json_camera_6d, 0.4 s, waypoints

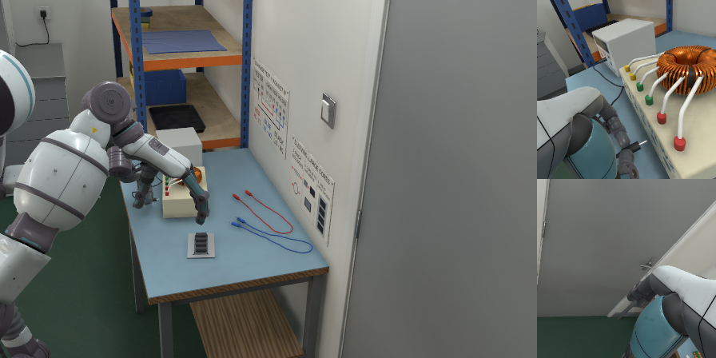R -207 59 1272, -4 88 48, 97 15 -19, 119, tips 21 -14 152, 30 130 154, 6 130 154. L -429 79 2183, 24 86 44, 12 43 -90, 0, tips 26 -41 134, 28 -67 136, 9 -56 78. Base. Camera 1974, 4 -88 -48
{"right": {"position": [-0.207, 0.059, 1.272], "rotation": [0.243, -0.459, 0.855, 0.969, 0.153, -0.194], "gripper": 0.119, "thumb": [0.021, -0.014, 0.152], "index": [0.030, 0.130, 0.154], "middle": [0.006, 0.130, 0.154]}, "left": {"position": [-0.429, 0.079, 2.183], "rotation": [0.962, -0.273, 0.003, 0.124, 0.427, -0.896], "gripper": 0.000, "thumb": [0.026, -0.041, 0.134], "index": [0.028, -0.067, 0.136], "middle": [0.009, -0.056, 0.078]}, "base": [0.000, 0.000, 0.000]}

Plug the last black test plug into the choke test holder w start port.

{"right": {"position": [-0.207, 0.059, 1.272], "rotation": [0.243, -0.459, 0.854, 0.969, 0.153, -0.194], "gripper": 0.119, "thumb": [0.021, -0.013, 0.152], "index": [0.030, 0.130, 0.154], "middle": [0.006, 0.130, 0.155]}, "left": {"position": [-0.426, 0.079, 2.184], "rotation": [0.970, -0.242, -0.003, 0.103, 0.424, -0.900], "gripper": 0.000, "thumb": [0.028, -0.049, 0.131], "index": [0.029, -0.059, 0.131], "middle": [0.009, -0.056, 0.078]}, "base": [0.000, 0.000, 0.000]}
